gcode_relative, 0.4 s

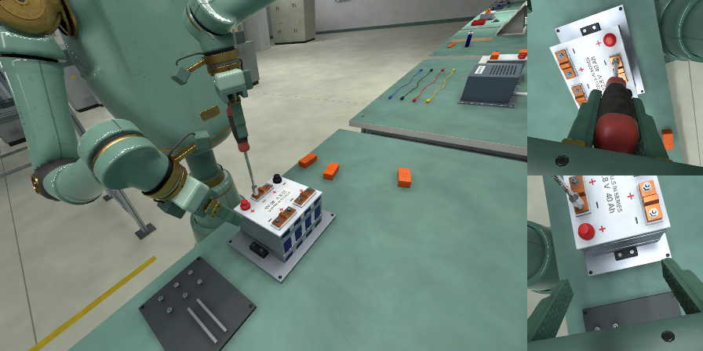R 346 -170 200, 1 50 -86, 100 -1 0, 94. L 299 -35 305, 7 -1 -100, -86 51 -6, 29. Base. Camera 680 -335 504, -61 55 -57, 73 66 -15

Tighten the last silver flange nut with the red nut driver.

T2 G91 G1 X0.8 Y-2.2 Z0.3 A3.0 B1.1 C-41.9 S19.9
